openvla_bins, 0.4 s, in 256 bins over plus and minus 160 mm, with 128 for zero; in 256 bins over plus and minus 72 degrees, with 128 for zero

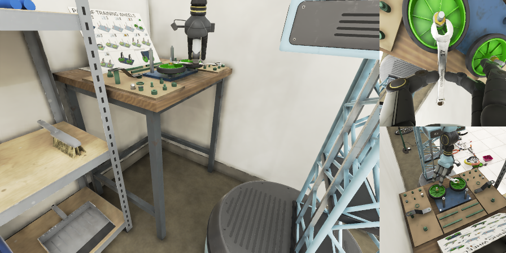R 28 -275 780, -2 79 61, 7 -61 79, 9, tips 0 -19 158, 30 95 176, 0 13 161, -30 95 176. Base. Camera 1012, 3 -87 -49

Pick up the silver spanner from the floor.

126 128 127 128 128 128 0 128 128 128 128 128 128 128 128 128 128 128 128 128 128 128
